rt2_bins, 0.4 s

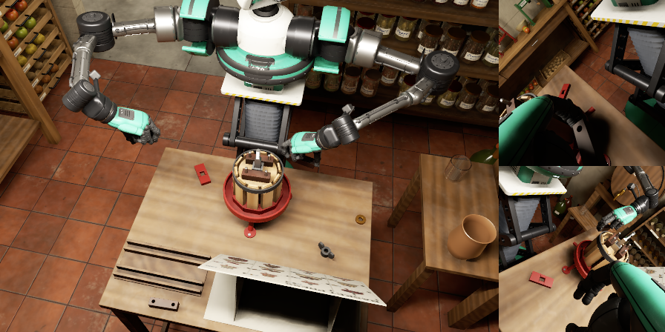R 423 -269 272, -1 0 -100, -34 94 0, 31, tips 15 24 125, 24 70 126, 7 70 125, -10 40 66, -21 39 60. L 308 177 164, 0 0 -100, 23 97 0, 76, tips 15 2 126, 24 -89 125, 6 -89 125, -10 -42 56, -22 -42 51. Base. Camera 1075 179 1146, -58 -12 -81, -21 98 0

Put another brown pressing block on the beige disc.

0 128 128 128 128 128 128 171 128 128 128 128 128 128 128 128 128 128 128 128 128 128 128 150 88 200 128 128 32 94 128 128 128 128 128 128 128 128 128 128 128 128 128 128 128 128 128 128
